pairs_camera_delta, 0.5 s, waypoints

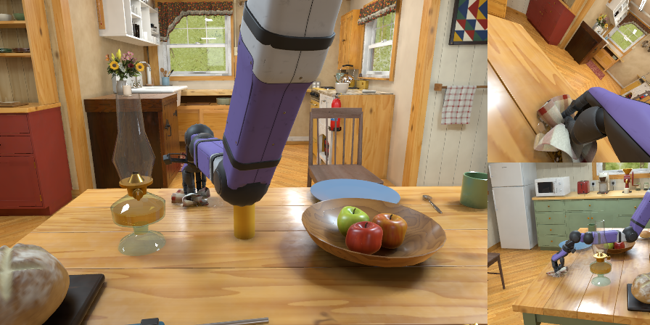R -165 104 1051, 1 96 27, -30 -25 92, 0, tips 17 58 114, 27 62 123, 5 44 118, -12 51 120, -27 54 107. Base. Camera 390, -1 -97 -26

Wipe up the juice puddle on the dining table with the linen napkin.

position x=+76 y=-6 z=+25 rotation rx=-0.1 ry=+0.0 rz=+0.0 thumb thumb_x=+3 thumb_y=+16 thumb_z=-12 index index_x=-7 index_y=-23 index_z=-8 middle middle_x=-1 middle_y=-1 middle_z=+0 ring ring_x=+0 ring_y=+0 ring_z=+0 little little_x=+0 little_y=+0 little_z=+0 | base forward=+0 left=+0 turn_left=+0.0
